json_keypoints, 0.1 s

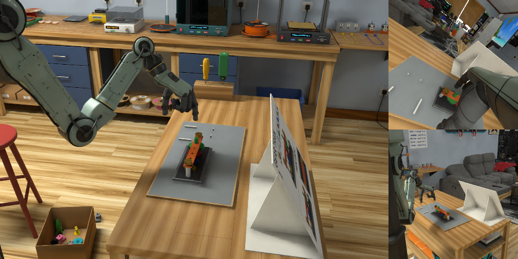R 597 -9 155, 0 -1 -100, 60 -80 1, 67, tips 22 -2 149, 19 116 150, 8 52 89, -13 48 79. Base. Camera -8 -1076 740, 47 75 -47, 85 -52 1
{"arm": {"points": [597.1, -7.2, 274.9, 570.9, 26.2, 154.5, 623.7, -43.4, 155.4], "thumb": [22.3, -2.3, 149.0], "index": [19.2, 116.3, 150.0], "middle": [8.3, 52.2, 89.2], "ring": [-13.4, 48.0, 79.4]}, "base": [0.0, 0.0, 0.000]}

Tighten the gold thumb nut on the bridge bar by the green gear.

{"arm": {"points": [586.3, 14.3, 277.8, 552.3, 50.2, 157.3, 620.9, -24.2, 158.3], "thumb": [19.3, -13.3, 147.0], "index": [19.2, 125.3, 148.0], "middle": [8.3, 52.2, 89.4], "ring": [-13.5, 48.0, 79.5]}}
